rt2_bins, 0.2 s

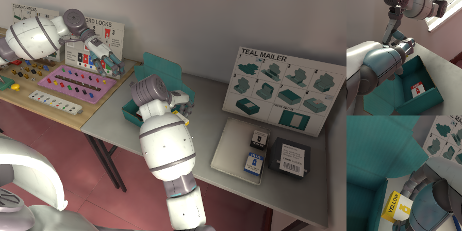R 605 -174 924, 1 -1 -100, 91 -41 1, 50, tips 21 23 153, 30 93 154, 6 94 154. L 656 163 998, -5 -26 -96, 18 95 -27, 0, tips 84 -118 98, 33 -101 130, 6 -105 137. Base. Camera 109 -414 1548, 59 30 -74, 42 -90 -3

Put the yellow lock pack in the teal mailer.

0 137 163 127 127 128 148 180 128 128 128 128 128 128 128 128 128 128 128 128 128 128 128 255 128 128 128 128 128 128 128 128 128 128 128 128
